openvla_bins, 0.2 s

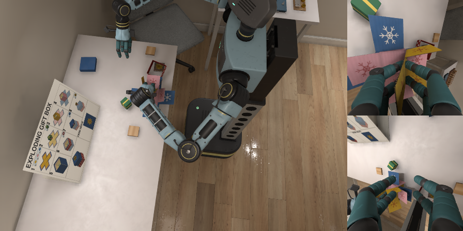R -243 -313 1289, -6 72 69, 8 -68 73, 35, tips 19 -26 131, 19 26 131, -19 25 131, -19 -27 131. L -120 -125 1314, 9 -22 97, 10 -97 -23, 0, tips 18 5 128, 19 -5 129, -19 -4 130, -19 6 129. Base. Camera 2118, 2 -37 -93

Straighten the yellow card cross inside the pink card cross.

130 131 129 131 129 128 65 128 130 128 128 126 128 128 126 128 128 130 128 128 128 129 128 128 128 0 128 128 128 128 128 128 128 128 128 128 128 128 128 128 128
